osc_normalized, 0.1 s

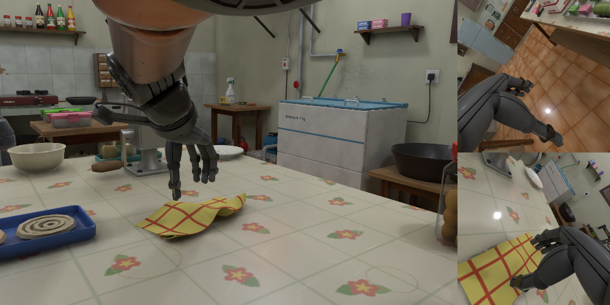R 170 -653 62, -7 -5 -100, -84 -53 9, 62, tips 12 2 104, 18 76 106, 3 76 105, -10 77 102. L 614 -6 242, 0 0 -100, -100 0 0, 81, tips 13 10 103, 18 -89 104, 3 -89 105, -11 -90 102. Camera 437 -160 232, -56 -80 -21, -82 57 1

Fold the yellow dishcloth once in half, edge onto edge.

[0.012, -0.019, -0.050, 0.023, -0.024, -0.112, -0.53, 0.000, 0.000, 0.000, 0.000, 0.000, 0.000, 0.000, 0.000, 0.000, 0.000, 0.000, 0.000, 0.000, 0.000, 0.000, 0.000, 0.000, 0.000, -1.00, 0.000, 0.000, 0.000, 0.000, 0.000, 0.000, 0.000, 0.000, 0.000, 0.000, 0.000, 0.000]
